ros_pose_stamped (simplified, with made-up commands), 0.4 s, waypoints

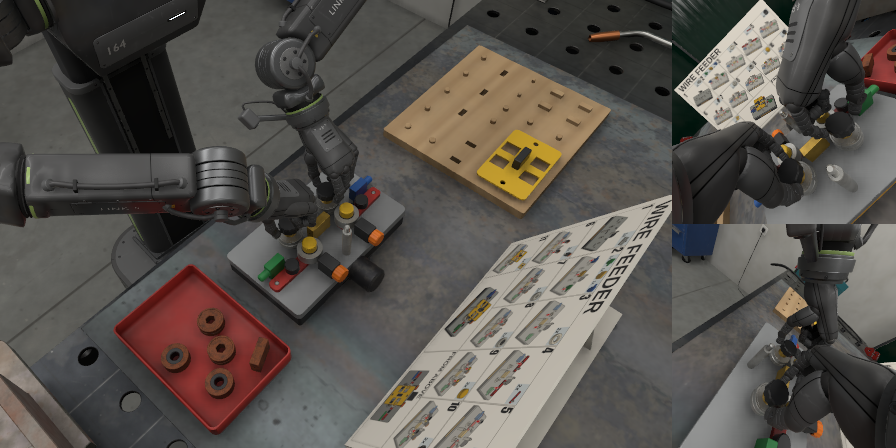R 515 -54 100, 0 -2 -100, 10 99 -2, 19, tips 13 17 105, 13 62 105, 5 36 62, -8 34 55, -18 33 49. L 508 32 100, -1 -1 -100, -100 1 1, 19, tips 13 -17 105, 13 -61 106, 5 -36 62, -9 -34 55, -18 -32 49. Base. Camera 905 -339 778, -41 40 -82, 70 71 0
right_pose: {position: {x: 0.5154, y: -0.0537, z: 0.1001}, orientation: {x: 0.049, y: 0.999, z: -0.012, w: 0.003}}
right_gripper: {position: 0.0194}
right_thumb: {thumb_x: 0.0126, thumb_y: 0.0168, thumb_z: 0.1047}
right_index: {index_x: 0.0131, index_y: 0.0616, index_z: 0.1054}
right_middle: {middle_x: 0.0049, middle_y: 0.0361, middle_z: 0.0617}
right_ring: {ring_x: -0.0080, ring_y: 0.0340, ring_z: 0.0550}
right_little: {little_x: -0.0180, little_y: 0.0330, little_z: 0.0493}
left_pose: {position: {x: 0.5084, y: 0.0321, z: 0.0998}, orientation: {x: 0.705, y: -0.709, z: 0.000, w: 0.008}}
left_gripper: {position: 0.0188}
left_thumb: {thumb_x: 0.0126, thumb_y: -0.0170, thumb_z: 0.1046}
left_index: {index_x: 0.0130, index_y: -0.0605, index_z: 0.1058}
left_middle: {middle_x: 0.0055, middle_y: -0.0363, middle_z: 0.0619}
left_ring: {ring_x: -0.0086, ring_y: -0.0338, ring_z: 0.0550}
left_little: {little_x: -0.0183, little_y: -0.0324, little_z: 0.0494}
base: {forward: 0.0000, left: 0.0000, turn_left: 0.000}

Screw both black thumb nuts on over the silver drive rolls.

right_pose: {position: {x: 0.5134, y: -0.0523, z: 0.1006}, orientation: {x: -0.220, y: 0.975, z: -0.001, w: -0.001}}
right_gripper: {position: 0.0125}
right_thumb: {thumb_x: 0.0126, thumb_y: 0.0243, thumb_z: 0.1047}
right_index: {index_x: 0.0121, index_y: 0.0616, index_z: 0.1054}
right_middle: {middle_x: 0.0048, middle_y: 0.0362, middle_z: 0.0615}
right_ring: {ring_x: -0.0080, ring_y: 0.0342, ring_z: 0.0558}
right_little: {little_x: -0.0179, little_y: 0.0332, little_z: 0.0503}
left_pose: {position: {x: 0.5083, y: 0.0328, z: 0.1007}, orientation: {x: 0.869, y: -0.495, z: 0.000, w: 0.002}}
left_gripper: {position: 0.0014}
left_thumb: {thumb_x: 0.0132, thumb_y: -0.0283, thumb_z: 0.1027}
left_index: {index_x: 0.0140, index_y: -0.0483, index_z: 0.1030}
left_middle: {middle_x: 0.0055, middle_y: -0.0366, middle_z: 0.0617}
left_ring: {ring_x: -0.0085, ring_y: -0.0336, ring_z: 0.0543}
left_little: {little_x: -0.0181, little_y: -0.0333, little_z: 0.0487}
base: {forward: -0.0001, left: 0.0000, turn_left: 0.000}
